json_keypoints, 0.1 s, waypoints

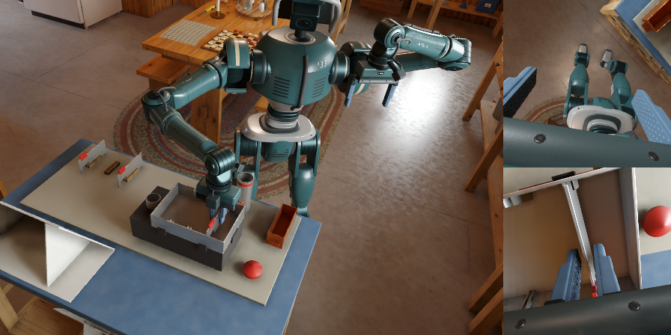R 514 -300 163, 0 0 -100, 50 86 0, 16. L 317 149 419, 0 0 -100, 0 -100 0, 110. Base. Camera 1257 -388 1000, -74 17 -65, 14 99 9
{"right": {"points": [514.2, -300.3, 282.9, 505.4, -315.7, 162.8, 523.5, -284.5, 162.9]}, "left": {"points": [316.7, 148.9, 538.5, 316.8, 83.9, 418.6, 316.7, 213.9, 418.5]}, "base": [0.0, 0.0, 0.000]}

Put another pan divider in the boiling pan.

{"right": {"points": [513.6, -299.4, 288.4, 505.2, -316.2, 168.5, 523.8, -284.1, 168.4]}, "left": {"points": [317.5, 148.0, 538.1, 317.5, 83.0, 418.1, 317.5, 213.0, 418.1]}, "base": [-0.1, 0.1, 0.000]}
